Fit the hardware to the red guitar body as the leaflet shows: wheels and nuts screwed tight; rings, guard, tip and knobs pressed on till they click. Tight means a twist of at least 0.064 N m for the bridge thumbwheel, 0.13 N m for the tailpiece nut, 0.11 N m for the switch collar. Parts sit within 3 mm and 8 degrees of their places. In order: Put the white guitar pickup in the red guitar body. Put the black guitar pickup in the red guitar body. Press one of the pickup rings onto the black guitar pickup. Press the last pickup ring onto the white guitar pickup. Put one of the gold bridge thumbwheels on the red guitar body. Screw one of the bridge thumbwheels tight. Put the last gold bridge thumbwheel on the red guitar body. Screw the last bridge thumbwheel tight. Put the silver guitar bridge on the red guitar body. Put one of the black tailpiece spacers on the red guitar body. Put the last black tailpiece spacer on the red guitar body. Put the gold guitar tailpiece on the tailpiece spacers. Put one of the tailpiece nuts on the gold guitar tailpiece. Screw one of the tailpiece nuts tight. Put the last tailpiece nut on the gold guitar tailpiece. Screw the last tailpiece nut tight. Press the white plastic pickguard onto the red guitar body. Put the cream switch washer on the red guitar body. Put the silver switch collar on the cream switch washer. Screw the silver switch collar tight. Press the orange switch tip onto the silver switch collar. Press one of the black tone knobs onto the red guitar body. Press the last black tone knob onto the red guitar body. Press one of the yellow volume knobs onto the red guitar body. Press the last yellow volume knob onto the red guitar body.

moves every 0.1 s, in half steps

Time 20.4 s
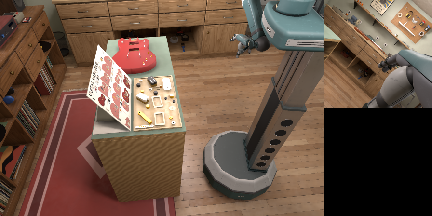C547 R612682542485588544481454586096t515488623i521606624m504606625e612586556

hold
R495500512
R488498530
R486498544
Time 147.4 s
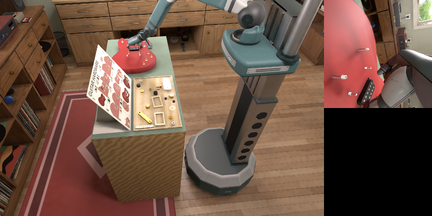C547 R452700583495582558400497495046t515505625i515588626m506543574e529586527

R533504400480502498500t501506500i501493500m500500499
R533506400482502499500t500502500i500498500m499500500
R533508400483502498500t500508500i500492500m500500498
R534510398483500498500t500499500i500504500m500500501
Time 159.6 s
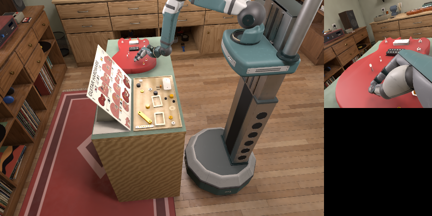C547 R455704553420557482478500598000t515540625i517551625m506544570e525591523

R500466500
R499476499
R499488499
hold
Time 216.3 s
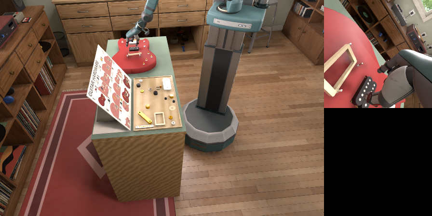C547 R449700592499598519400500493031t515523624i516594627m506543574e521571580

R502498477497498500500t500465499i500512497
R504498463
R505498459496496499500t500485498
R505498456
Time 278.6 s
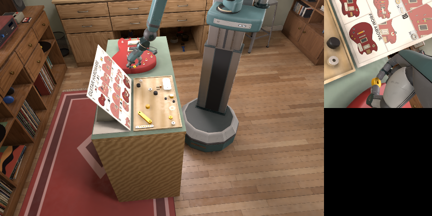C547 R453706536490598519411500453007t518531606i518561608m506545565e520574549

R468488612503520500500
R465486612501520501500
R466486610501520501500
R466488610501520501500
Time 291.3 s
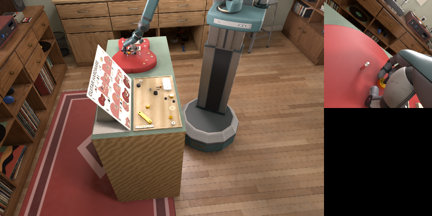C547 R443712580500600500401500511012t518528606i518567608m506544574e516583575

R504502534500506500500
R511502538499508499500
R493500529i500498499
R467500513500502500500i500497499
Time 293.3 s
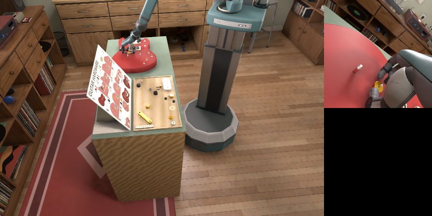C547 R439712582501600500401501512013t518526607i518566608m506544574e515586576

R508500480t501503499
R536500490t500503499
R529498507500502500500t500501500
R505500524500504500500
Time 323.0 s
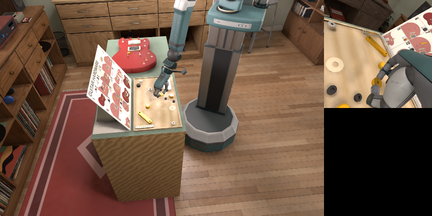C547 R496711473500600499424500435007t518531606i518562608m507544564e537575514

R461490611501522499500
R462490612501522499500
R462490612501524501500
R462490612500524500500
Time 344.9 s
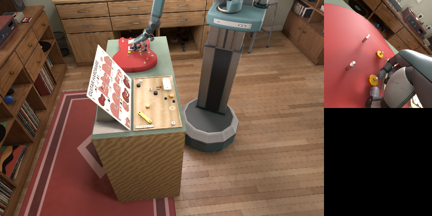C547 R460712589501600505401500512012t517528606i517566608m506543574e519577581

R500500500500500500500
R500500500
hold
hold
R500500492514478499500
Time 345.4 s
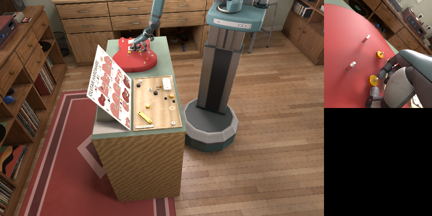C547 R460712589501600506401500511012t517528606i517566608m506543574e519577581

R499502486527460500500
R501502487521468501500
R500502494508488500500
R500500500i500501500
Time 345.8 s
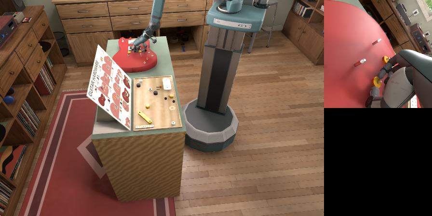C547 R460712588498598518400500493012t517528606i517565608m506543574e518577579

R500500500
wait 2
Rt500505500i500495500
hold
Ri500495500
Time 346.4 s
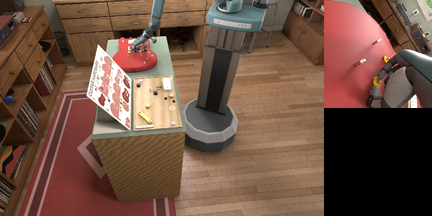C547 R460712588499598518400500493010t517530607i518564608m506543574e518577579

Rt500498500i500495500
Rt500500499i500497499
Rt501506497i501494497m501500498
Rt501511495i502491495m501500497
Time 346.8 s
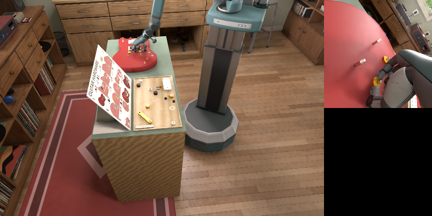C547 R460712588499598518400500493007t517530606i518561608m506543573e518577579

Rt501506497i501495497m500500497
Rt501507498i501493497m500500497
Rm500500497
R500500500493510499500m500500497
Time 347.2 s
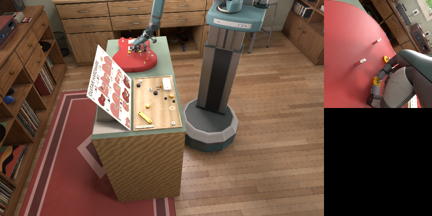C547 R460712588499598518400500493006t518531606i518561608m506543570e518577579

R501500501482526499500m500500497
R501500501472538501500
R501500501469544504500t501507497m500500497
R503502503468546506500m500500497
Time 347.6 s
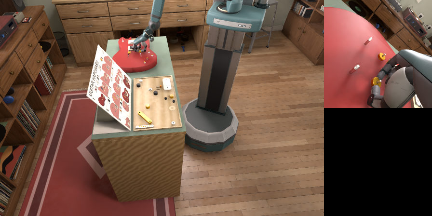C547 R460712587500600501401500516006t516531607i518561608m506544566e519577580

R503502503468544508500t503508496i502491496
R504502501471542511500t503509495i502490495m500501498
R504502501472540512500t504510495i502489494
R503502503478530509500t505512494i502487493m500501499
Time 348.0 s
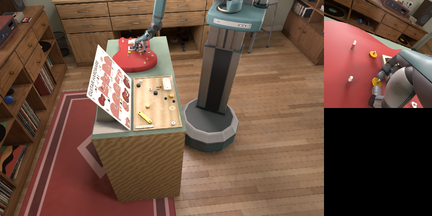C547 R460712587490598481411500545007t514532607i518562608m506544563e518578582

R503502503489516506500
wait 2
Rt505509496i502490495
Rt502503499i501496499
Rt500499500i500501500
Rt499496500i499503500
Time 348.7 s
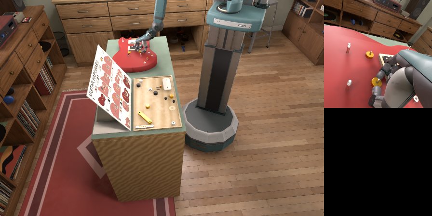C547 R460712587486596477414500552007t514532606i519562609m506545563e518578582

Rt499495500i499505500
hold
hold
R499500504t500498500
Ri499503500
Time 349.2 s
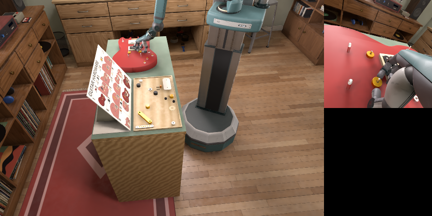C547 R460713586486596477414500551013t513527606i518565608m506545563e518578582

Rt500498501
R497500503501498499500
R497498503515478492500i499504501
R496498502532456486500i499505501
R496500499543440486500t500501500
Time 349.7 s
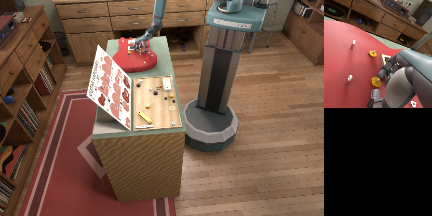C547 R460712587494599486408499538016t514525607i517568608m506545563e519577582

R497500497546436488500i499501500m500500502
R498498496542442493500t502501500i500498500m500499505
R498498496534452496500m500499505
R498500496521472498500m500499504
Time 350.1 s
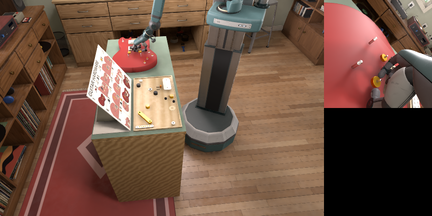C547 R460712588499599515400500498014t515526607i517568608m506544567e518577580

R499500499i500499500
hold
R500500500500500500500
hold
Rt502504500i501494500m500500506
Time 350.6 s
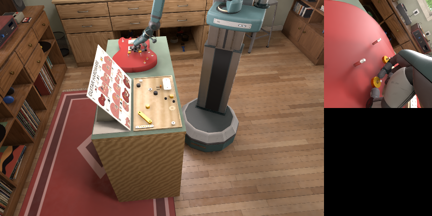C547 R460712588499598518400500493013t516527607i517567608m506543569e518577579

hold
Rt502504500i501494500
Ri500499500
Rt500502498i500496498m500500499
Rt500506496i501492495m500500497
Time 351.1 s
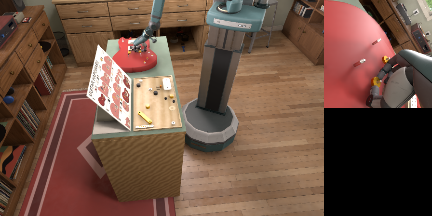C547 R460712588499598518400500493007t517530606i518562608m506543574e518577579

Rt501510494i502488493
Ri502489494m500500497
R500500500497504500500t501511495i502487494m500500497
R501500501487518502500m500500497
R501500501475534501500m500500497
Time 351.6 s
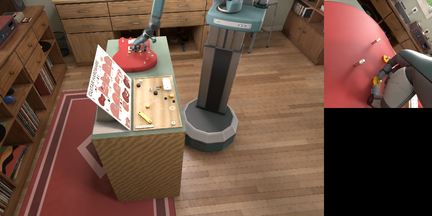C547 R460712588499599516400500495006t517531606i518561608m507543570e518577579

R503502503469542501500m500500497
R503502503469544504500
R504502501469544507500t504510495m500500497
R504502501469544510500
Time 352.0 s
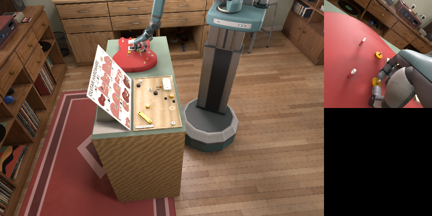C547 R460712587498600493404500528006t514532606i518561608m507543566e519577581

R506502503471542511500
R506502503474538511500i503487493m500501498
R504502501483524509500
hold
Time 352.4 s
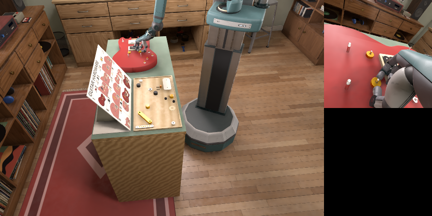C547 R460712587486596477414500551006t513532606i519562609m507544563e518578582

hold
hold
Rt503505498i500493497
Rt499500500i500499500
Rt500497501i500502500
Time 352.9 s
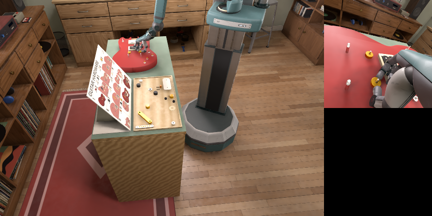C547 R460712587486596477415500552006t513532606i519562609m507544563e518578582

Rt500495500i500504500
Rt501493499i499507499m500499503
R500500503500500500500t503493500i499506499m500500506
Ri498503499m500498507
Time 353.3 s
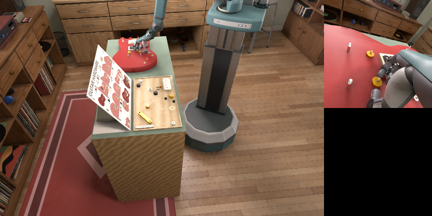C547 R460713586486596477414500552016t515524606i519567608m507544567e518578582

Rt503500501i499503500m500500506
Ri498503500m500500505
Rm500501504
hold
Ri497503501
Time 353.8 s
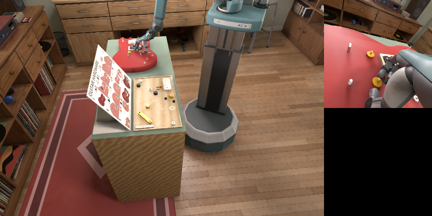C547 R460712586486596477414500551015t517525607i518567607m507544574e518578582

Ri497504501
hold
hold
R500480503t500502499i499501500
R501460496500498497500t500505498i500497499m500500498
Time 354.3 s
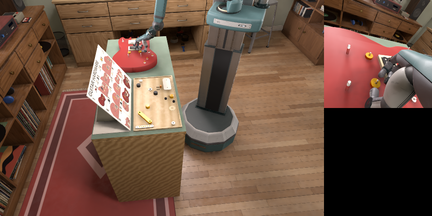C547 R460710587486596477414500551015t517526606i517569607m507544574e519577582

R500456465504486496500t501507498i501492498m500500497
R504468430508474494500t501508497i501492497m500500497
R504482414513468495500t500499501i500501501m500500502
R505492412513466495500t500501501i500500501m500500501
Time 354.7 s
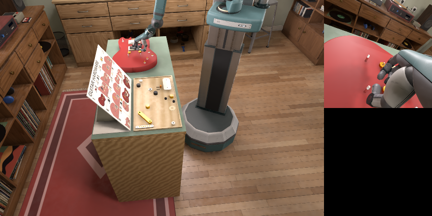C547 R461704574493598482406500535007t518532605i518563606m507544573e521570575

R506498411511466497500t500496502i499503502m500500502
R506502408511466497500m500500501
R506504408511464497500
R505504409513464498500
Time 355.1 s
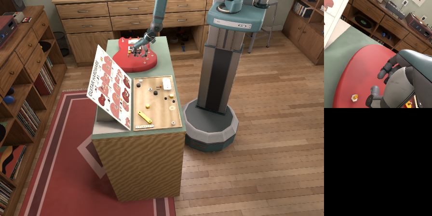C547 R463705556499599489401500510010t518529606i518565607m507544574e521569565

R505504409511464500500
R505504409511466500500
R508504409510466501500
R508504409510466501500
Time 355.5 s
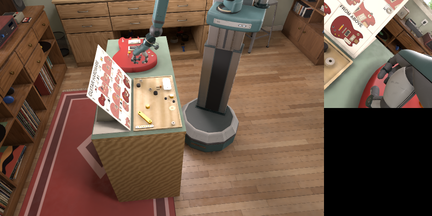C547 R464705539500600498401500486010t518529606i518565607m507544574e521570554

R508504409511466502500
R506504408511466502500
R508504406510466504500
R508502406512466505500
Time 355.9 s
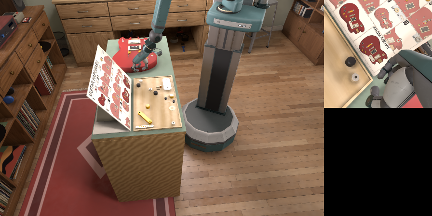C547 R465706521498600506408500462010t518529606i518565607m507544574e523572543

R509502408512464505500
R508504406510464507500
R509506405510466507500
R509504405509466508500
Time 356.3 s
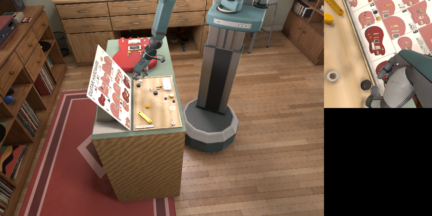C547 R466707502491599513420500440010t518529606i518565607m507544574e525574533

R509504402509466508500
R510504403509466508500
R509504402509466511500
R510504401508466512500
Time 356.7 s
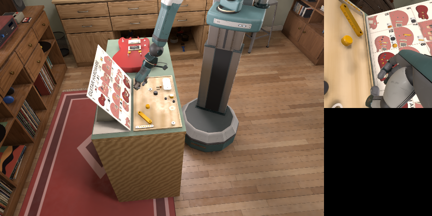C547 R467708485482597516435500424010t518529606i518565607m507544574e529579524

R510504401508466512500
R512504399508466512500
R510504398506468514500
R511504396505468515500
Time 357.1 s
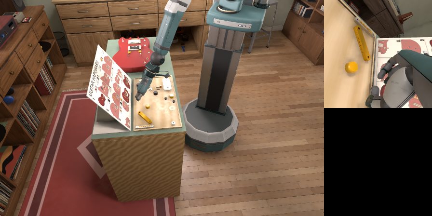C547 R468709465470594516455500411010t518529606i518565607m507544574e533585515

R511504396506468517500
R511504393505468518500
R511506393504468520500
R513508395504470520500
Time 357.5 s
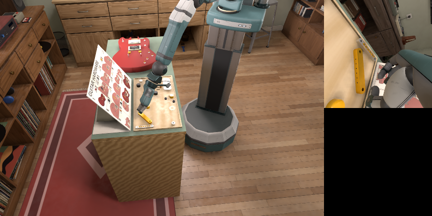C547 R470710441453588510479500402010t518529606i518565607m507544574e537594507

R511508396504470520500
R510510403501474520500
R510514425499480516500
R508516450499486513500
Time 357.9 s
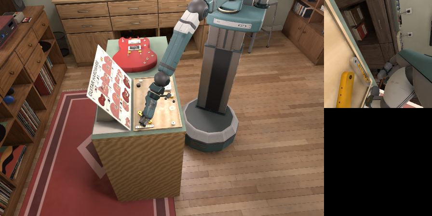C547 R471712423442581503496501400010t518529606i518565607m507544574e542607501

R505510474
hold
hold
R501500499500500500500
hold
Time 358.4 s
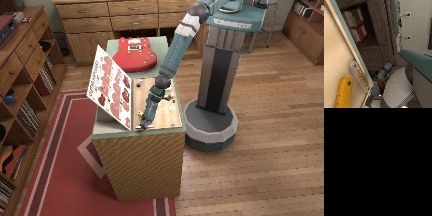C547 R471713421440580501498500400010t518529606i518565607m507544574e543611501

R500500500
hold
hold
R499500501
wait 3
R501518501
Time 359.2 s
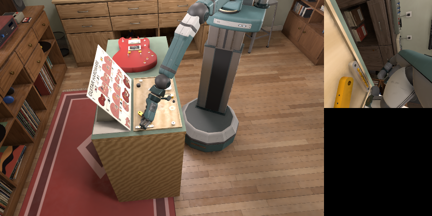C547 R471713421440580502498500400010t518529606i518565607m507544574e543611501

R503534500
R503540500
R500530500
R500516500
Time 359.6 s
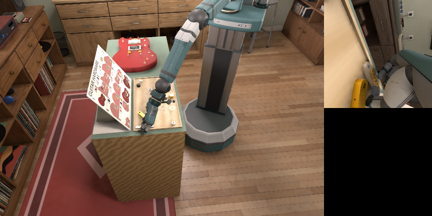C547 R471720421440580502498500400010t518529606i518565607m507544574e543618501

hold
Ri500500501
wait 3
Rt500505500i501495500
hold
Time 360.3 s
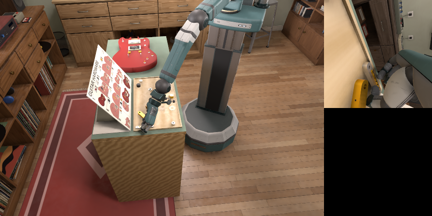C547 R471720421440580501498500400007t518531606i518563608m507544574e543619501

hold
Ri500495500
Rt500501500i500495500
Rt500498500
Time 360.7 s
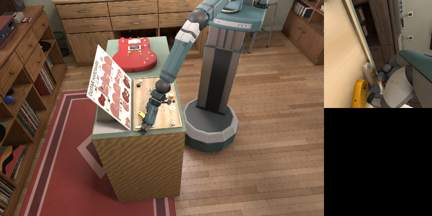C547 R471720421440580501498500400003t518534606i518559608m507544574e544619501

Rt500499499i500499499
Rt500501499m500500497
hold
Rt501503499i501498499m500500497
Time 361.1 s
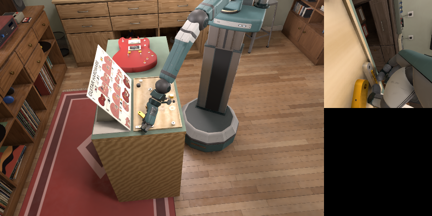C547 R471720421440580501498500400003t517534606i518558607m507544571e543619501

Rm500500497
Rm500500497
Ri500497499m500500497
Rm500500497
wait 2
R500500500
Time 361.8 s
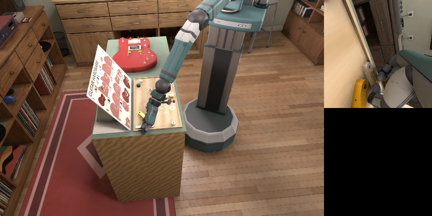C547 R471720421440580501498500400002t518534606i518558607m507544566e543619501

R500498500
R500496500
R497494500t500501500m500500501
R497492500
